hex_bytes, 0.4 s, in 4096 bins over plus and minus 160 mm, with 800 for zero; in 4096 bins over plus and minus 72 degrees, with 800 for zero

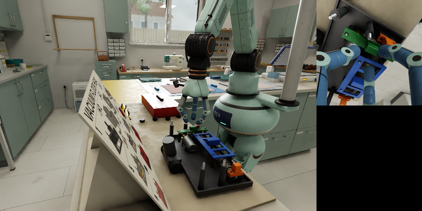R 131 243 558, 0 100 0, 97 0 23, 31, tips 0 -24 147, 20 12 146, -21 12 146. Base. Camera 353, 1 33 94, 100 -2 0

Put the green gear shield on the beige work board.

80180893F800800800C74800800800800800800800800800800800800
